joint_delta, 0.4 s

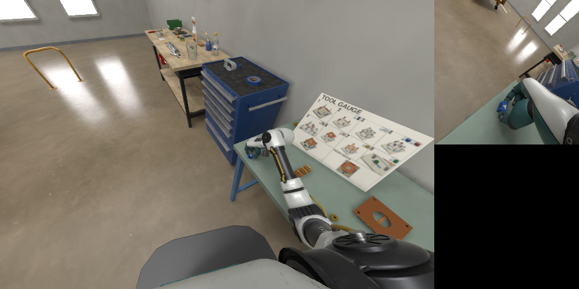R joints 16 24 95 45 -80 -34, 500 -299 874, -1 0 -100, 78 62 -1, 10, tips 15 29 124, 15 64 126, 6 44 75, -10 40 66, -22 39 59. Torso joints 402. Base. Head -12 48. Camera 73 -21 1502, 65 -14 -75, -21 -98 0

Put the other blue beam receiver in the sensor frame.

R505513536501477542490t501517495i502484495m500500495r500500495l502500496
